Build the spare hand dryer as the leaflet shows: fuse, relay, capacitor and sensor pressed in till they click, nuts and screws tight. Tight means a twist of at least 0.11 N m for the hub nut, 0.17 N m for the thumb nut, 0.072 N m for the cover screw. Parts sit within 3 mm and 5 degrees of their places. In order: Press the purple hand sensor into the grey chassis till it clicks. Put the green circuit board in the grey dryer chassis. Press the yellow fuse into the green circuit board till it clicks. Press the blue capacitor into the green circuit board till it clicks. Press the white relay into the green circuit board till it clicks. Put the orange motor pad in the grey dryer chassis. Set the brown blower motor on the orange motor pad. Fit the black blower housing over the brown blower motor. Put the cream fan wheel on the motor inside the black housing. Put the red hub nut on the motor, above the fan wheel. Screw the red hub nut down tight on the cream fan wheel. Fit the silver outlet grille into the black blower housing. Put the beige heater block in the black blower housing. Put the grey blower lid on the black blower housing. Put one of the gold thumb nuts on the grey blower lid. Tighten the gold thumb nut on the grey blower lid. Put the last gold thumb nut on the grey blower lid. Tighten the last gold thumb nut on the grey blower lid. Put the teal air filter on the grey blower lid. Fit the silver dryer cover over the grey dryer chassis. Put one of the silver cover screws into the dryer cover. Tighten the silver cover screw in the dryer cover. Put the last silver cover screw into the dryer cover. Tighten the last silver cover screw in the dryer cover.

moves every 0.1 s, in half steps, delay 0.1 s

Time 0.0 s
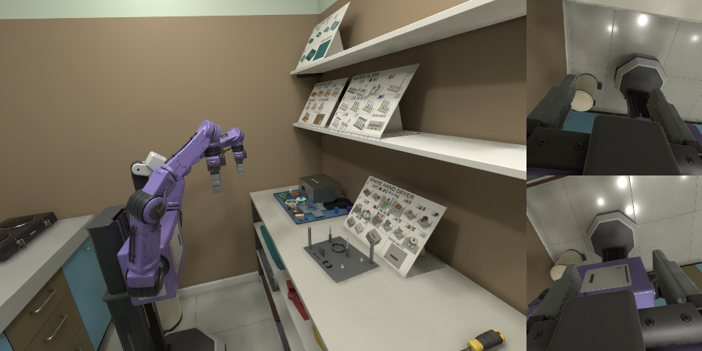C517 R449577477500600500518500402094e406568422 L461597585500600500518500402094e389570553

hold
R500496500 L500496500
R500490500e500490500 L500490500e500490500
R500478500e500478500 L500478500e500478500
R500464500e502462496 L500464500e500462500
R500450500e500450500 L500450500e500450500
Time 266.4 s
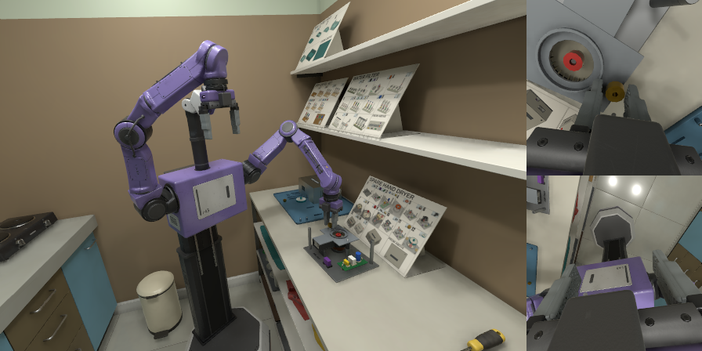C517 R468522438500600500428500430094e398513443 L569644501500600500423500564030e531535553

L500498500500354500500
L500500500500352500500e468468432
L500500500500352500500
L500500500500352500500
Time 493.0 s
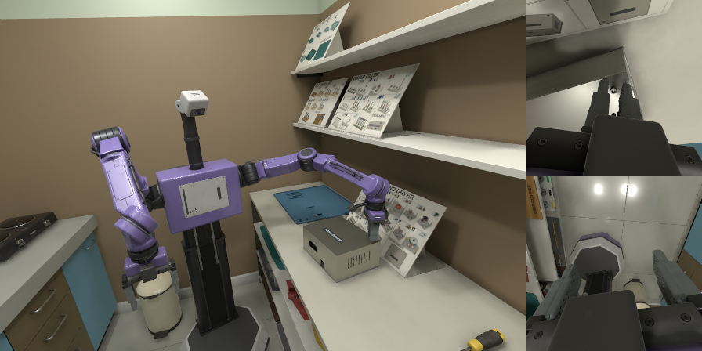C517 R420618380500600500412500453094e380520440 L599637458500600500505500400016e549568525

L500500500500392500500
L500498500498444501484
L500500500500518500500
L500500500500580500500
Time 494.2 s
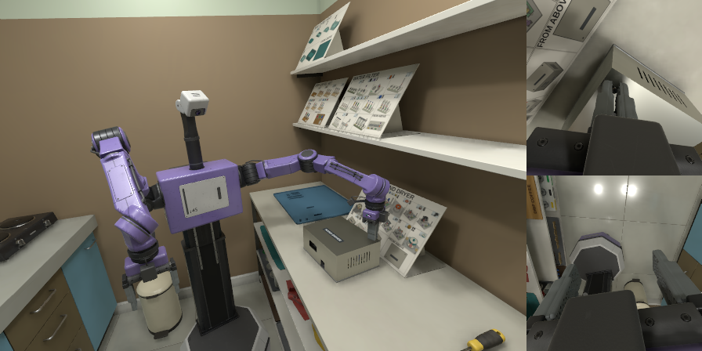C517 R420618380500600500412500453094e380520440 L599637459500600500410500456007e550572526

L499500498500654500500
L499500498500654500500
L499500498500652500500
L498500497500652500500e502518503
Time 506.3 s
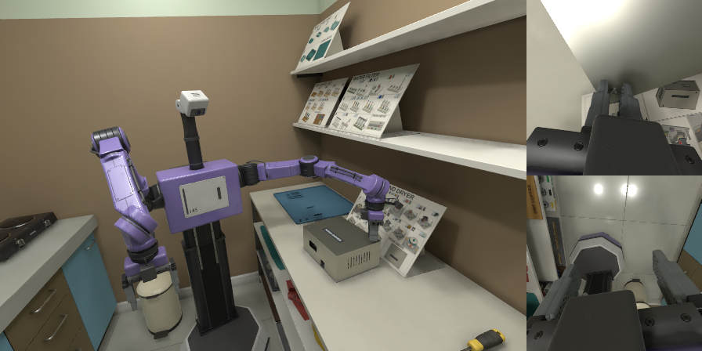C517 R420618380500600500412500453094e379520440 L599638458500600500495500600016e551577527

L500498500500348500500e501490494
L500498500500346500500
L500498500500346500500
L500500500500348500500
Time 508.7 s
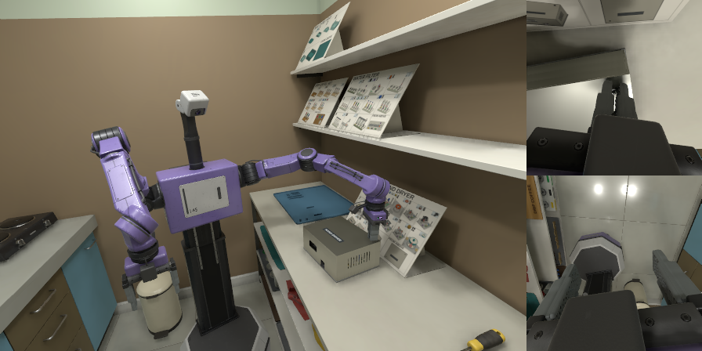C517 R420618380500600500412500453094e380520440 L599638458500600500479500402007e550569525

L500500500500652500500e503518508
L499500498500652500500
L499500498500652500500
L499500498500654500500
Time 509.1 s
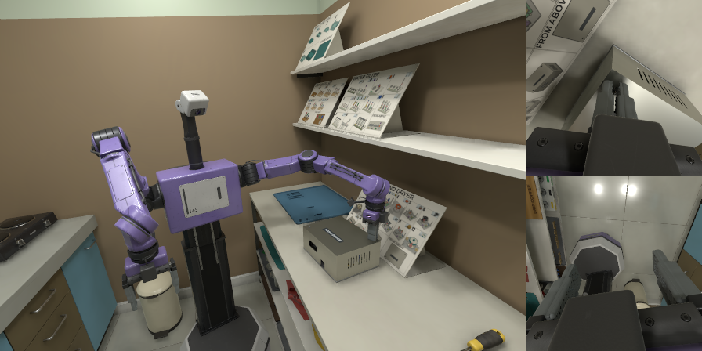C517 R420618380500600500412500453094e380520440 L599638458500600500415500447007e550572526

L499500498500654500500e502518506
L499500498500654500500
L499500498500652500500
L499500498500652500500
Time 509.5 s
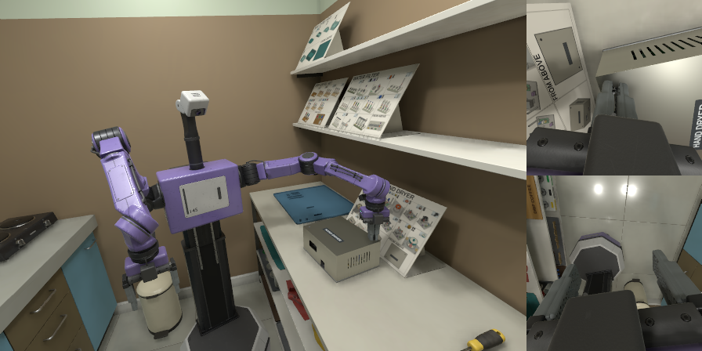C517 R420618380500600500412500453094e379520440 L599638458500600500403500526007e551574526

L499500498500652500500
L497500500500652500500e504516502
L497500500500652500500
L497500500500652500500
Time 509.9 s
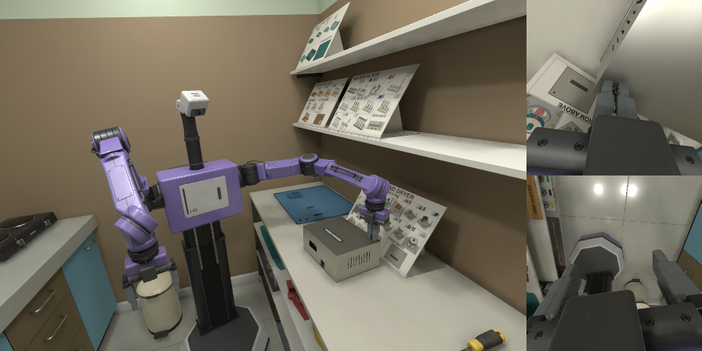C517 R420618380500600500412500453094e379520440 L599638458500600500452500587007e551576527

L497500500500654500500
L497500500500654500500
L497500500500652500500e503516500
L497500500501644502500
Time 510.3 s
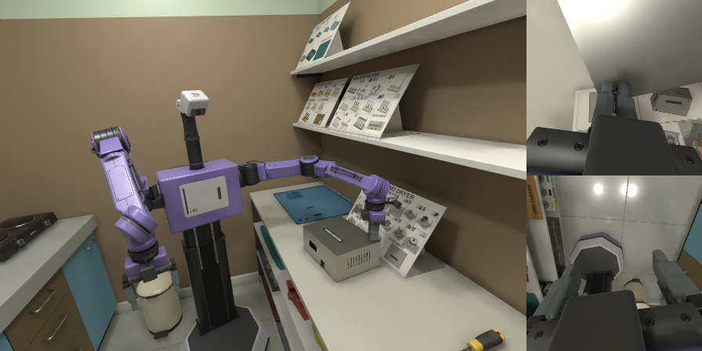C517 R420618380500600500412500453094e380520440 L599638458501600500530500595007e551578527

L497500500501608502500
hold
L497500500500528500500
hold
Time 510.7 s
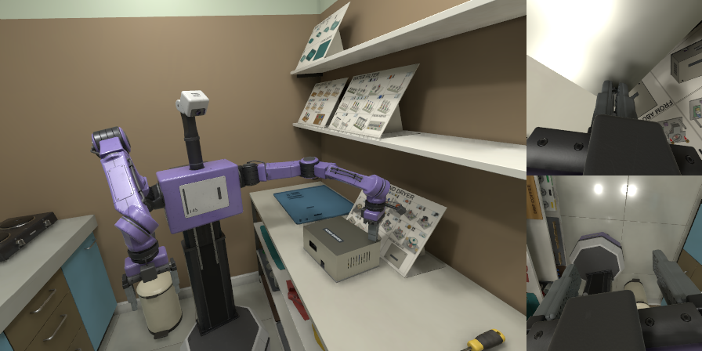C517 R420618380500600500412500453094e379520440 L599638458500600500570500572007e551579527

hold
hold
L497500500500454500514
L497498500500408500509
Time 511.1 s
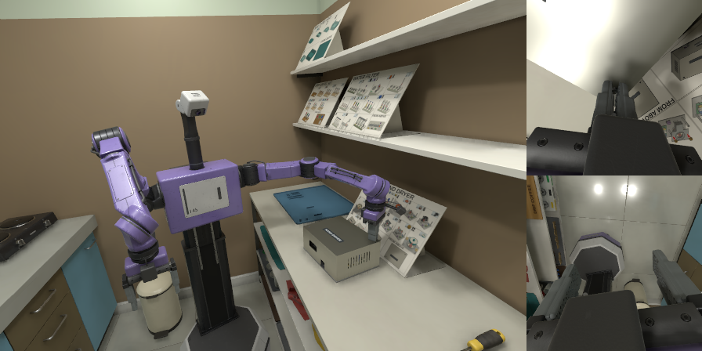C517 R420618380500600500412500453094e379520440 L599638458500600500569500573009e551579527

L497500500500370500500
L500498500498354501500e500494500
L501500502498350501500
L501500502500348500500
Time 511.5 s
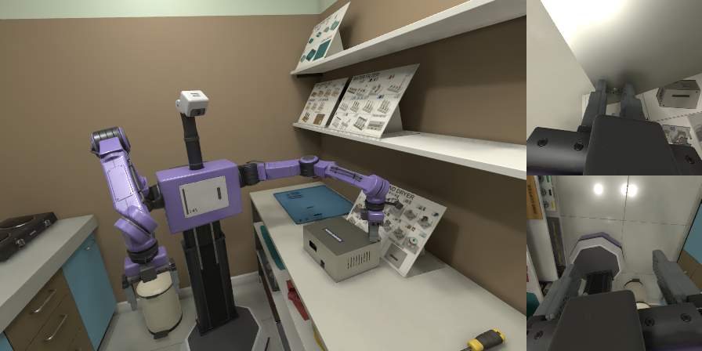C517 R420618380500600500412500453094e379520440 L599638458500600500505500600017e551578527

L500500503500348500500
L500498500500348500500
L497500500500348500500
L499498498500348500500e499492496
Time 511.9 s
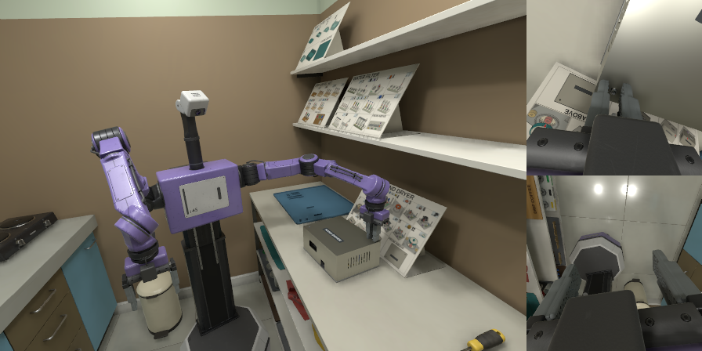C517 R420618380500600500412500453094e379520440 L599638458500600500424500565016e551575527

L500500500500346500500
L500500500500346500500
L500500500500346500500
L500498500498348501500
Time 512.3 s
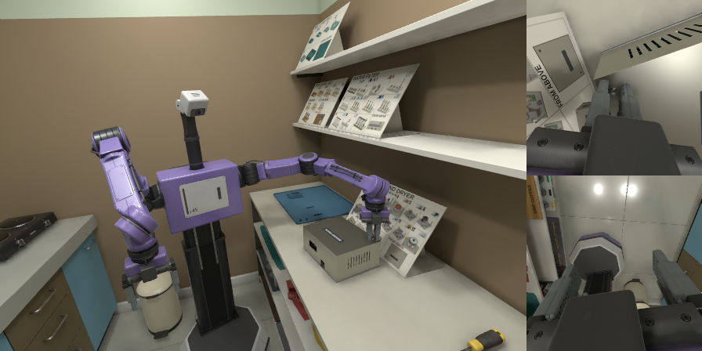C517 R420618380500600500412500453094e380520440 L599638458501600500400501499016e551573526

L500498500498348501500e498486497
L498498501498348501500
L500500500500348500500
L500500500500348500500e496486495
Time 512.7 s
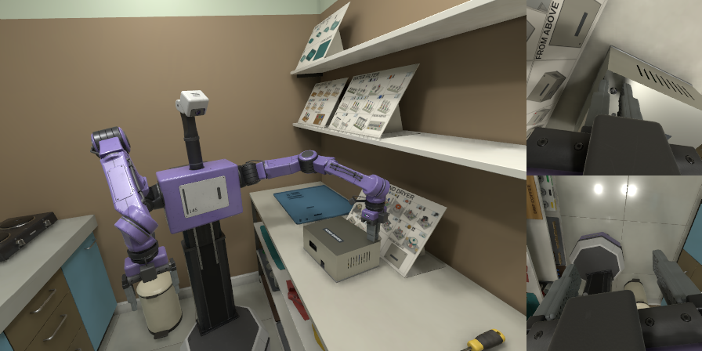C517 R420618380500600500412500453094e380520440 L599638458500600500431500427016e550571526

L500500500500348500500
L500500500500348500500
L498498501500348500500e496486495
L500498500500354500500
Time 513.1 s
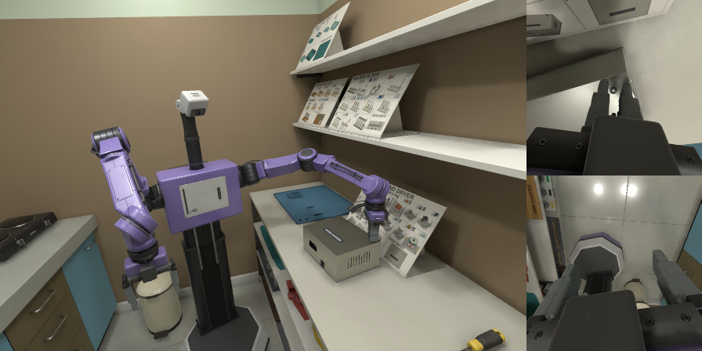C517 R420618380500600500412500453094e379520440 L599638458500600500505500400016e549568524

L500498500498392501500
L500500500500444500484
L498500501500518500500
L500500500500580500500
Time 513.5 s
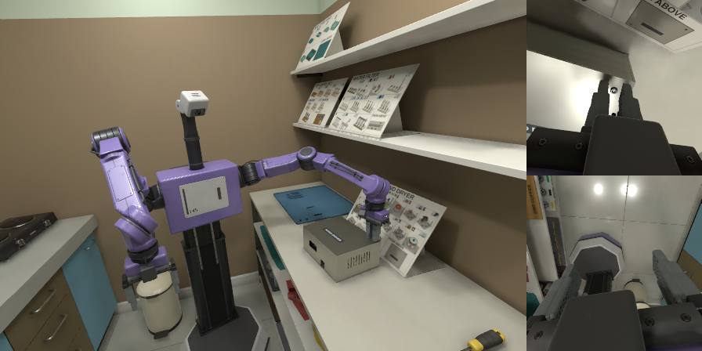C517 R420618380500600500412500453094e379520440 L599638458500600500545500411007e549567524

L500500500500622500500e505516506
L500500500500642500500
L500500500500650500500
L500500500500652500500
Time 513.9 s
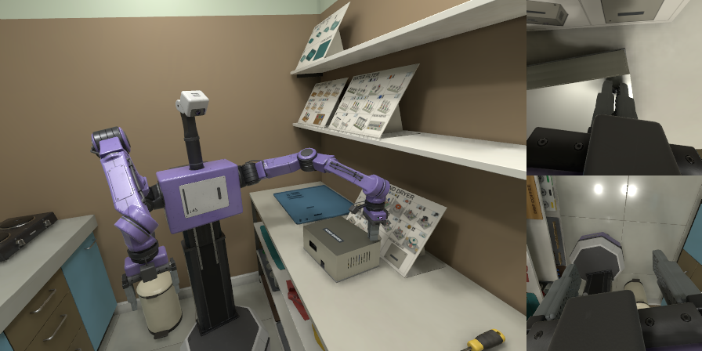C517 R420618380500600500412500453094e379520440 L599638458500600500470500405007e550569525

L500500500500652500500e505520506
L499500498500652500500
L499500498500652500500
L499500498500654500500
